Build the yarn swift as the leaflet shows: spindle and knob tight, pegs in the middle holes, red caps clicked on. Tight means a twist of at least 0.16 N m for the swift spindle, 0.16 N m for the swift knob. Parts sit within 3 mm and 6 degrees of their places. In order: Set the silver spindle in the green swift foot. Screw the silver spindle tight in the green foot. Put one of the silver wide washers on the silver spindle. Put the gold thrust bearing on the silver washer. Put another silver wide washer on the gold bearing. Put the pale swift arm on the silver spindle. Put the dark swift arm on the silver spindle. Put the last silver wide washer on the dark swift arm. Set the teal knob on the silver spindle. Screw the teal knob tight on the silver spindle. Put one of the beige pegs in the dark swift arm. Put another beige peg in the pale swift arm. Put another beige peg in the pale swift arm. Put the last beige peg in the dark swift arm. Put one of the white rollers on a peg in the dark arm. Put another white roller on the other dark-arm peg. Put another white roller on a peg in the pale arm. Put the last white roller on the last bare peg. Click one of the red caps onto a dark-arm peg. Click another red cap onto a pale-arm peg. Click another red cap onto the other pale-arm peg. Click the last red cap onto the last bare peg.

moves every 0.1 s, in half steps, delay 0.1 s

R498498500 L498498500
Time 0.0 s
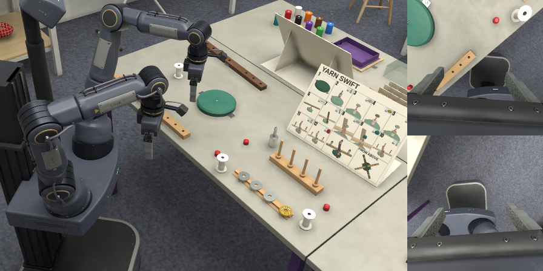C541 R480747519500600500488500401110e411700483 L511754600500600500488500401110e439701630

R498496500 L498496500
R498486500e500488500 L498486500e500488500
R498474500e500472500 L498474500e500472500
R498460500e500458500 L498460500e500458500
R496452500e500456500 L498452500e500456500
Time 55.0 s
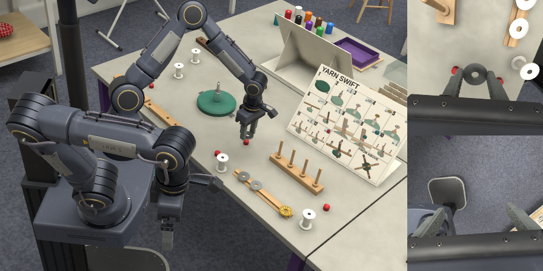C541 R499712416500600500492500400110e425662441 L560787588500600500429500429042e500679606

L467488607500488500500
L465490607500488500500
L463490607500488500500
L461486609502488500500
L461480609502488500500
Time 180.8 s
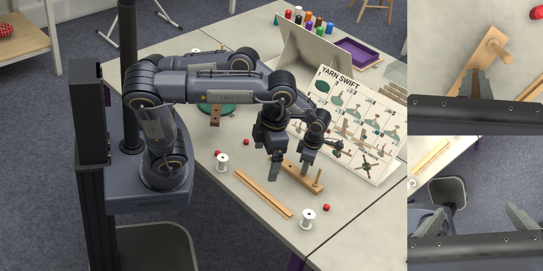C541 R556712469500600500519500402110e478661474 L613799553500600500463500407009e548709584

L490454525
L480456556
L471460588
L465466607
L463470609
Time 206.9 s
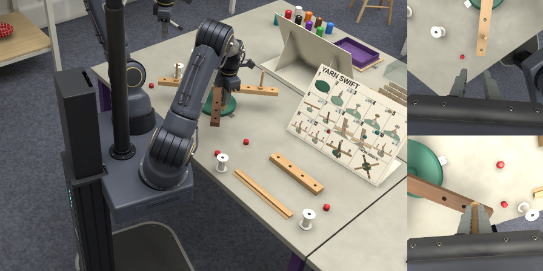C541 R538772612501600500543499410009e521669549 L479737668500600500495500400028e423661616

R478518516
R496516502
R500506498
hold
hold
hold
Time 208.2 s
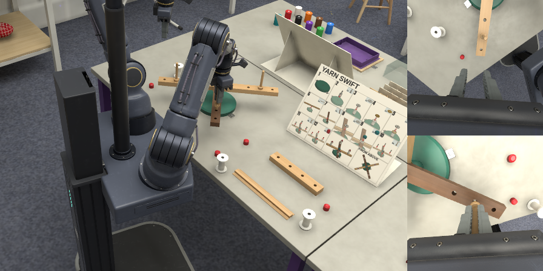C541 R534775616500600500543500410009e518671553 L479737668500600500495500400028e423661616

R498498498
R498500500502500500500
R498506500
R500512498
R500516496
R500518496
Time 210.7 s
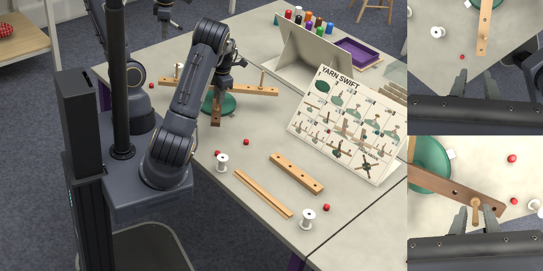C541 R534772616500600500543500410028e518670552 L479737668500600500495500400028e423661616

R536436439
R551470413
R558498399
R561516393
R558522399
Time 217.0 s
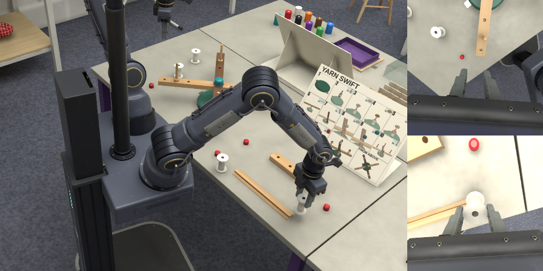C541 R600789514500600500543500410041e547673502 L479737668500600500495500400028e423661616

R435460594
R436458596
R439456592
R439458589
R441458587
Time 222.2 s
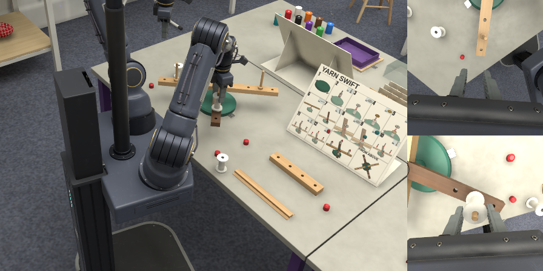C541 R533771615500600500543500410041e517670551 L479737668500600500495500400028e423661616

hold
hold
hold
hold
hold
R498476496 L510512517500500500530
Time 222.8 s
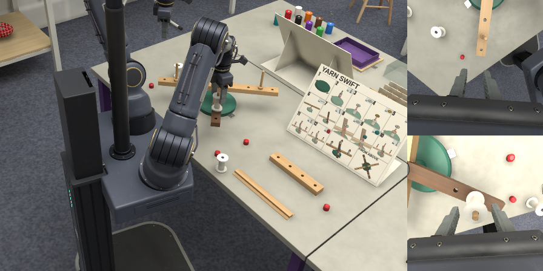C541 R533771616500600500543500410058e517670552 L479737668500600500495500400028e423661617

R501452492 L522530540
R514430483 L534546562
R529426471 L537552570
R551434453 L539556578
R566454438 L534556580
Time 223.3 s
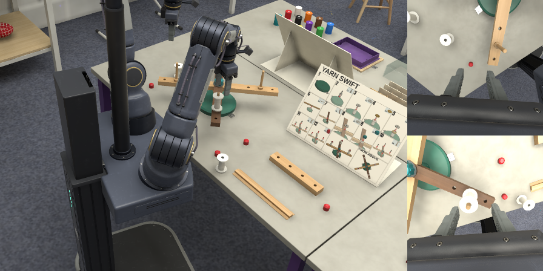C541 R537757612500600500543500410058e517666544 L486747682500600499494499400047e437659625

R576474423 L532556582
R578484417 L530554581
R579490415 L532554582
R578488419 L534556580
R582486422 L538558580
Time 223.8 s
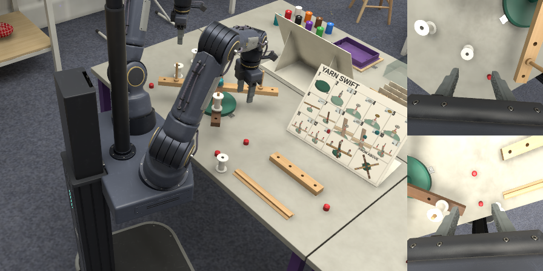C541 R557752592500600500543500410058e523662530 L495762703500600499495499400058e459666641

R582484424 L539556578
R580484423 L535554576
R572488419 L531552573
R567490406 L535552578
R560492397 L538552582
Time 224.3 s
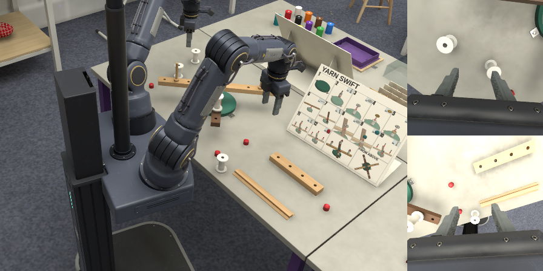C541 R579748570500600500543500410058e528662517 L505779726500600499495499400058e476687661

R552490395 L539554578
R545488388 L533558572
R533486389 L520552544
R521486390 L506540519
R509486390 L502520502
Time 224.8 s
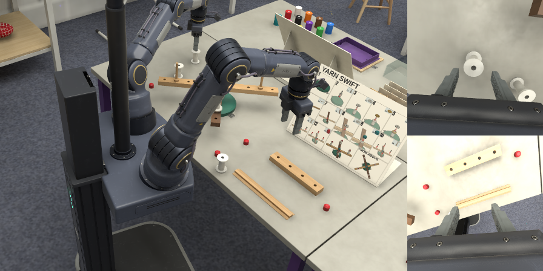C541 R590746543500600500544500410058e526661503 L512792740500600499494499400058e482709671

R499490391 L500506498
R486492394
R476492393
R464490394
R458490395
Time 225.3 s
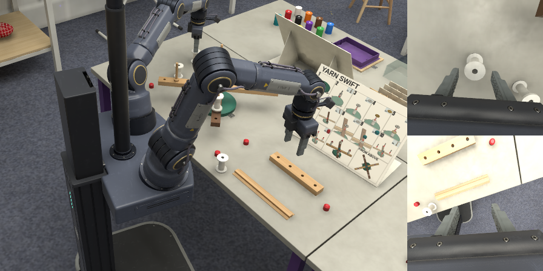C541 R586743516500600501543500410058e516659490 L512793740500600499495499400058e483710672

R452486397
R448484398
R443486400
R443488402
R445490404
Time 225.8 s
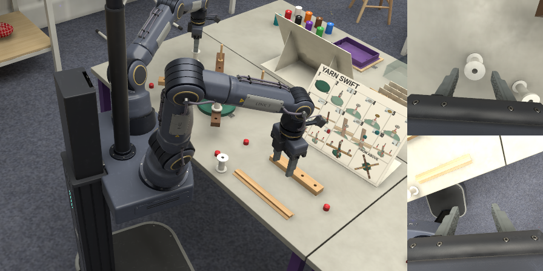C541 R573740491500600501543500410058e498660477 L512793740500600499495500400058e483710672

R445488402e437514466
R445490402e439516468
R447490406
R453492421
R465492442
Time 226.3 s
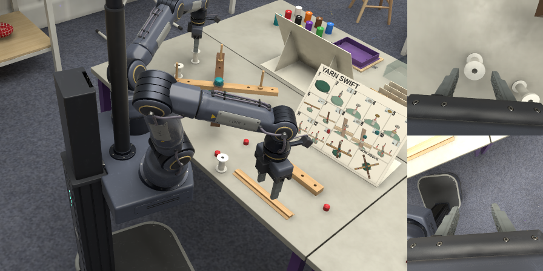C541 R559738467500600501543500410058e483664470 L512793740500600500495500400058e483710672

R479494466
hold
hold
hold
hold
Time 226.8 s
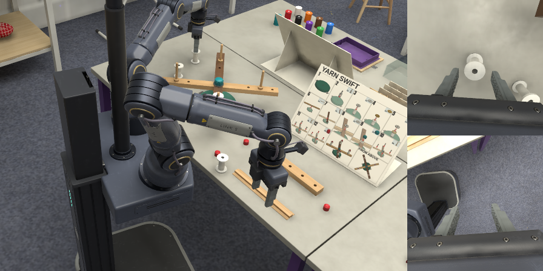C541 R557737463500600500543500410058e480665470 L512793740500600500495500400058e483710672

hold
L496496498
hold
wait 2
L500514500
L498530500
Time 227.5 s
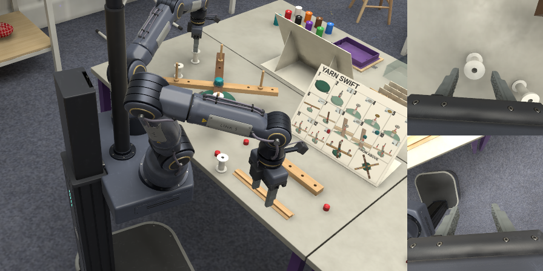C541 R557737463500600500543500410058e480665470 L512793740500600500495500400058e483710672

L498536498
L498526498
L498514498
L498504498
hold
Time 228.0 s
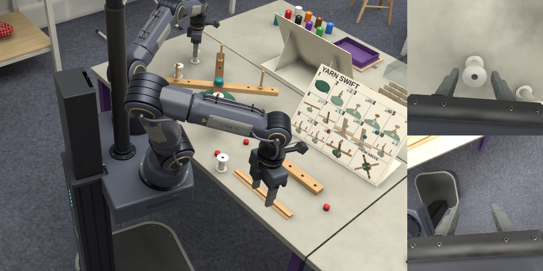C541 R557737463500600500543500410058e480665470 L511800740500600499495499400058e483713673

L500498498500500500493
hold
hold
hold
L498498498500500500493
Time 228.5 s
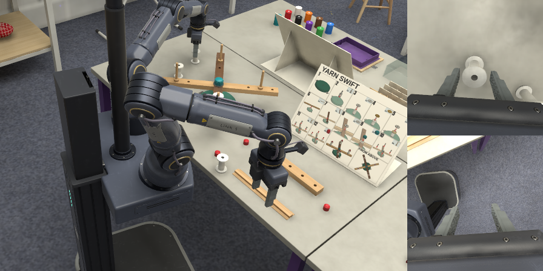C541 R557737463500600500543500410058e480665470 L512800740500600499495499400051e483713673

L498498498500500500493
L498498498500500500493
L498498500500500500493
L500498500500500500493
hold
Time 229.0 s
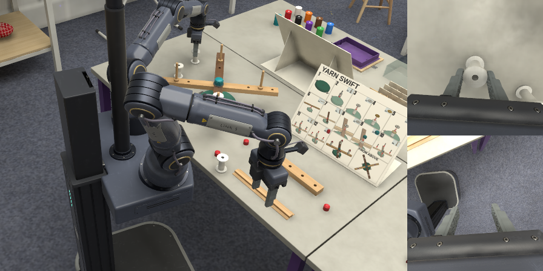C541 R557737463500600500543500410058e480665470 L512800740500600499495499400040e483713673

L498498498502500498493
hold
L498498498500500500500
hold
hold
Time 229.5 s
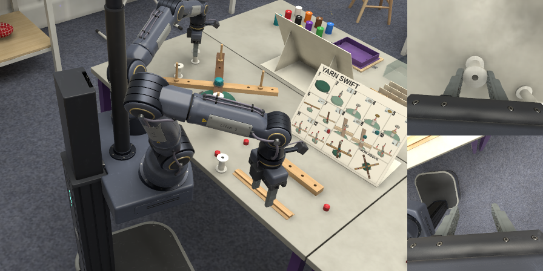C541 R557737463500600500543500410058e480665470 L512800740500600500495500400040e483713673

L500476496
L505454490
L519426474
L531412455e514432461
L540404444
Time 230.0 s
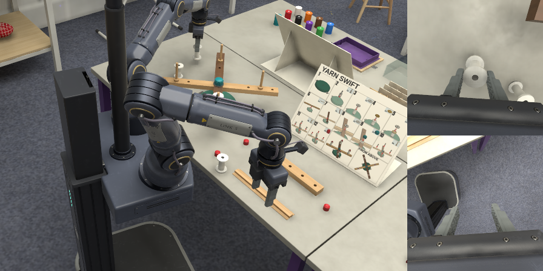C541 R557737463500600500543500410058e480665470 L515787735500600500495500400040e484703668

L538412437
L540414436
L540412436
L542412438
L542414438
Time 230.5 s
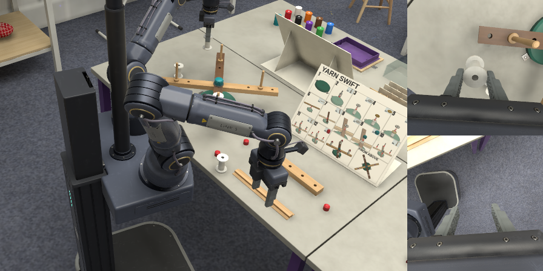C541 R557737463500600500543500410058e480665470 L526765720500600500495500400040e485686656

L544412438
L546412436
L544430436
L540456440
L524492460
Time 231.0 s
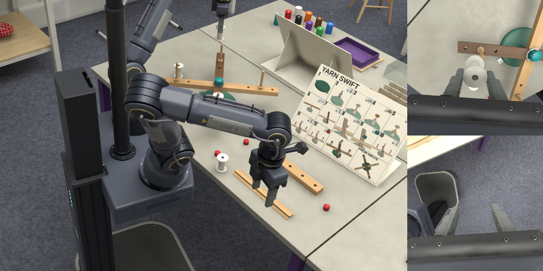C541 R557737463500600500543500410058e480665470 L536747705500600500495500400040e485679647

L508518485
L498520498
hold
L498500500
hold
hold
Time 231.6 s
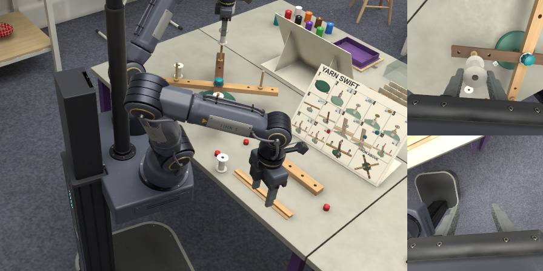C541 R557737463500600500543500410058e480665470 L539750702500600500495500400040e486678645

hold
hold
L498500500
hold
hold
L498498500
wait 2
L496502502
L496506504
L496512504
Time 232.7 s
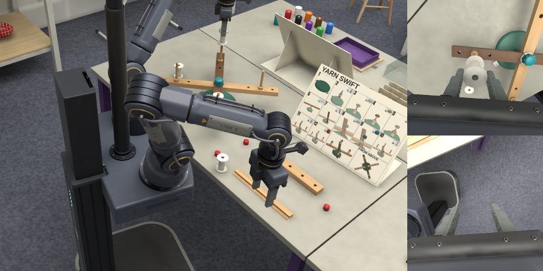C541 R557737463500600500543500410058e480665470 L538750703500600500495500400040e486678646

L498518502
L498528500
L498540500
L498550502
L498556500
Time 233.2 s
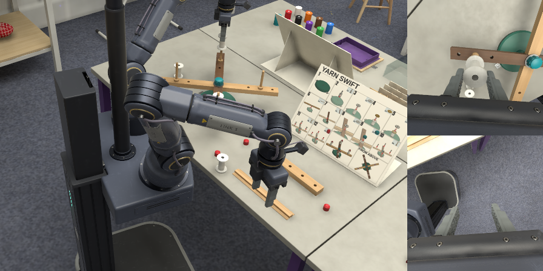C541 R557737463500600500543500410058e480665470 L538759703500600500495500400040e488680647

L496558500
L496552498
L496538498
L498524498
hold
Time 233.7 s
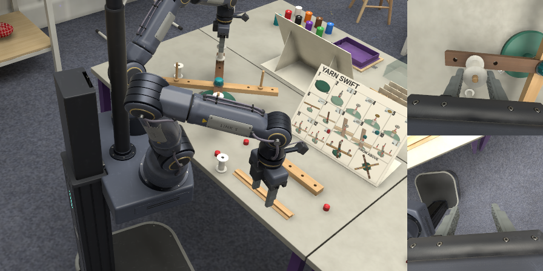C541 R557737463500600500543500410058e480665470 L538771703500600500495500400040e489683649

hold
hold
L498498500500500500517
hold
hold
hold
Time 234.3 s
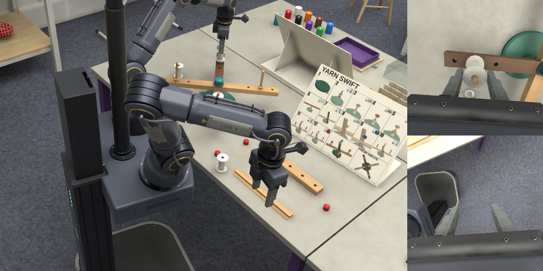C541 R557737463500600500543500410058e480665470 L538771703500600500495500400057e490683649

hold
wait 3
L498474500
L500448496
L506430478
L513436453
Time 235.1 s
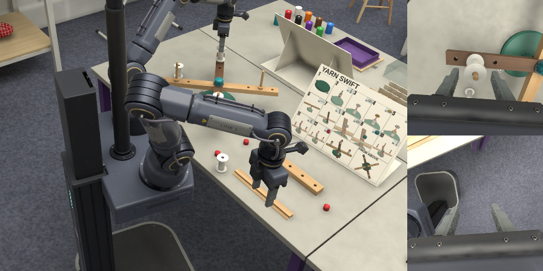C541 R557737463500600500543500410058e480665470 L539765702500600500495500400057e488680647

L518460423e493462453
L522488402
L525510388
L525520388
L525524388
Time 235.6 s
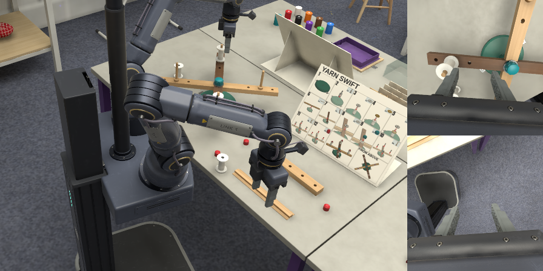C541 R557737463500600500543500410058e480665470 L544759683500600500495500400057e486673637

L523526388
L521524391
L516524393
L513524389
L509524388
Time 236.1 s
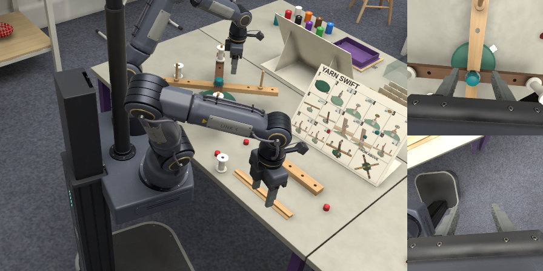C541 R557737463500600500543500410058e480665470 L550766652500600500495500400057e488668625

L505524386
L504526382e513492449
L497524385
L493522391
L484522392
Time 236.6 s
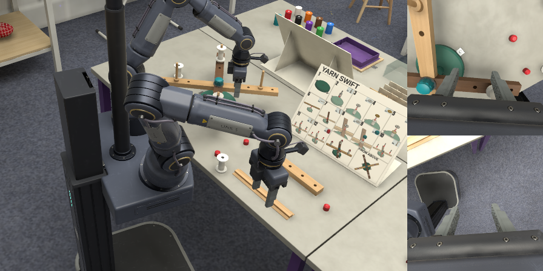C541 R557737463500600500543500410058e480665470 L551773623500600500495500400057e490666613

L479522389
L477522389
L475522385
L477524389
L476524395
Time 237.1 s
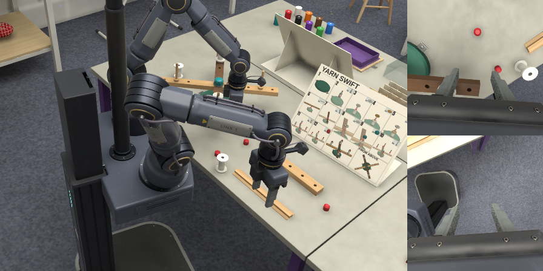C541 R557737463500600500543500410058e480665470 L546779594500600500495500400057e492665600

L472526395
L470528397
L470532399
L471534407
L482538438
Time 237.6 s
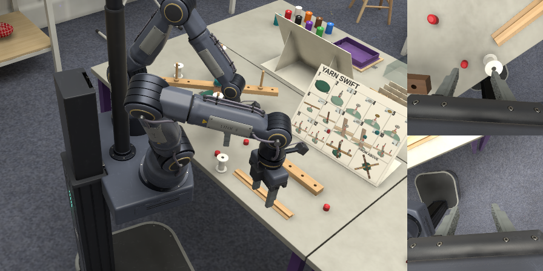C541 R557737463500600500543500410058e480665470 L541786570500600500495500400057e493667587

L493538469
L499526494
L498510500
hold
hold
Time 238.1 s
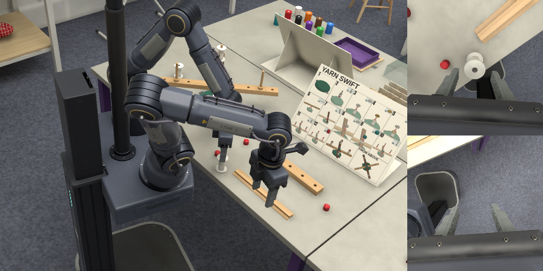C541 R557737463500600500543500410058e480665470 L538793561500600500495500400057e497671579

L500516502
L502532502
L502536502
L500528500
L498514500
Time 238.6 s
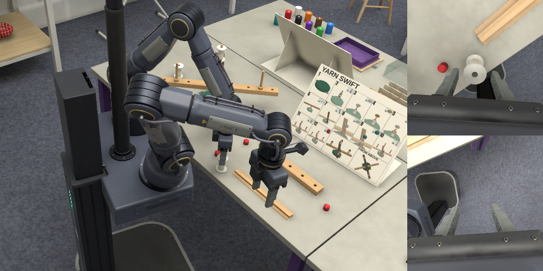C541 R557737463500600500543500410058e480665470 L539799561500600500495500400057e501675578

hold
hold
L498498500500500498493
hold
hold
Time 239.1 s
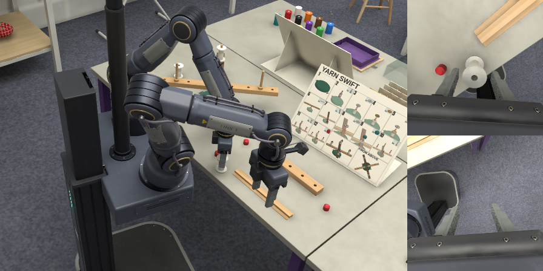C541 R557737463500600500543500410058e480665470 L539800561501600500495500400057e501675577

hold
L498498502500500500493
hold
L498500502500500500493
hold
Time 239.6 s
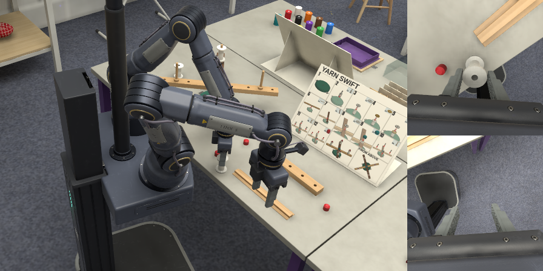C541 R557737463500600500543500410058e480665470 L539800561501600500495500400040e501675577

L498500502500500500493
hold
L498500502500500500493
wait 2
L499482506
L505464515
L518448538e479474530
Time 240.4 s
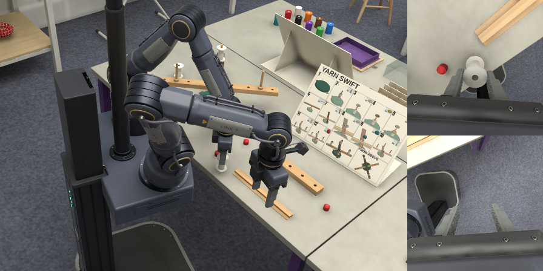C541 R557737463500600500543500410058e480665470 L539798562501600500495500400040e500674578

L530442565
L534446586
L533452594
L533454598
L533452596
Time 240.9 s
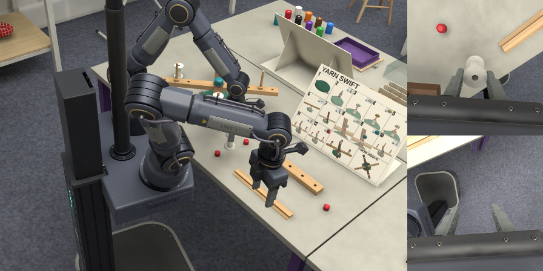C541 R557737463500600500543500410058e480665470 L547785580501600499495499400040e496668591

L535452596
L539454596
L541450596
L539448592
L537448590
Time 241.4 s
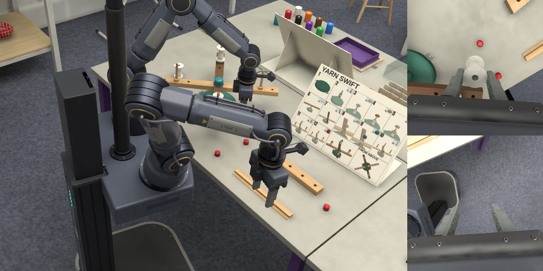C541 R557737463500600500543500410058e480665470 L558771607500600500494500400040e494667607

L539450594
L539452594
L537454592
L537452592
L539450594
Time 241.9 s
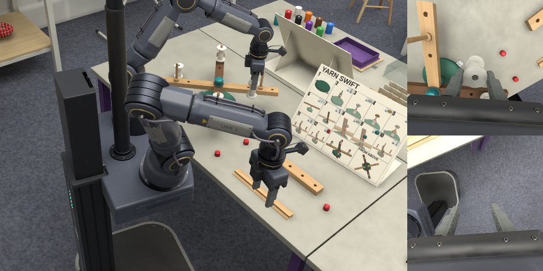C541 R557737463500600500543500410058e480665470 L567760628500600499495500400040e496670615

L541448596
L541450594
L536456588
L529466575
L519488550
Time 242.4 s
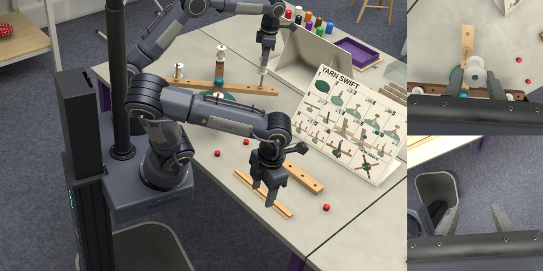C541 R557737463500600500543500410058e480665470 L578748652500600499495499400040e504678624

L510512521
L502514504
hold
hold
hold
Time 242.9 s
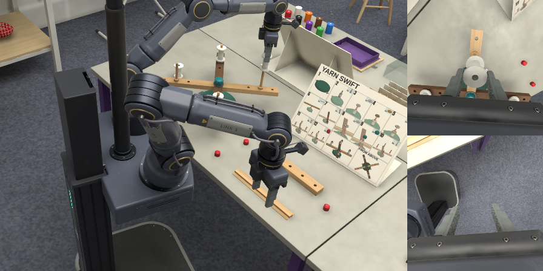C541 R557737463500600500543500410058e480665470 L580749656501600500495500400040e507683627

L496502502
L494504501
L494510499
L496516498
L496528500
L496536504
